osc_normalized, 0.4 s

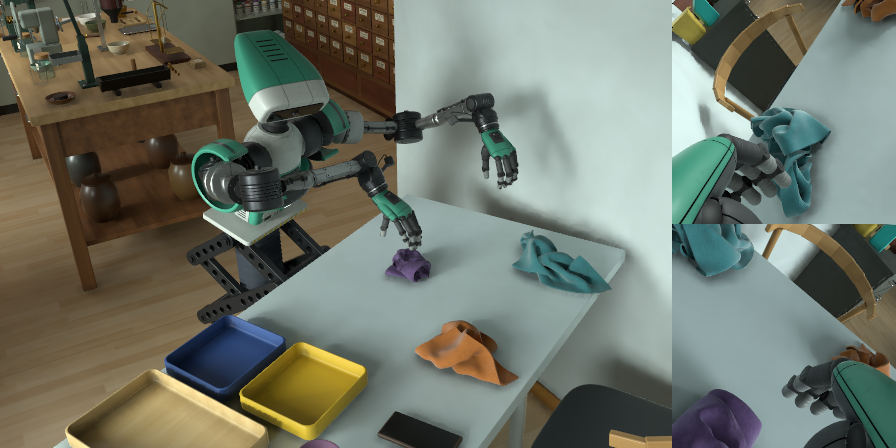R 505 -2 124, 0 0 -100, 100 -1 0, 91, tips 15 -6 124, 21 100 125, 4 100 125, -13 100 121, -28 100 105. L 613 327 185, 1 0 -100, -86 50 -1, 60, tips 15 -9 124, 21 -84 125, 4 -84 125, -13 -84 122, -27 -87 110. Base. Camera 1414 -1424 1075, -55 69 -47, 80 59 -6

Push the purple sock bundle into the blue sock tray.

[0.011, 0.052, -0.017, 0.009, 0.003, -0.396, -1.00, 0.006, -0.022, -0.001, 0.000, 0.022, 0.000, 0.000, 0.016, 0.000, 0.006, 0.030, 0.004, 0.000, 0.014, -0.007, 0.000, 0.000, 0.000, 0.000, 0.000, 0.000, -0.24, 0.000, 0.000, 0.000, 0.000, 0.000, 0.000, 0.000, 0.000, 0.000, 0.000, 0.000, 0.000, 0.000, 0.000, 0.000, 0.000, 0.000, 0.000]
